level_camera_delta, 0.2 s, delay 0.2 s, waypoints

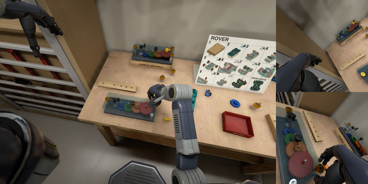R 88 601 361, 1 100 -1, -47 1 88, 34, tips 15 22 125, 24 72 125, 6 71 125, -10 40 66, -22 39 59. L -286 251 371, 0 100 0, -21 0 -98, 96, tips 15 12 123, 21 -106 124, 4 -106 125, -13 -107 122, -28 -104 102. Base. Head 12 55. Camera 685, 0 82 57, 100 0 0

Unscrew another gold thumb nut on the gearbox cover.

R500500500501595500499t500500500i500499500m500500500r500500500l500500500 L500500501500500500500 B500500500 E500500
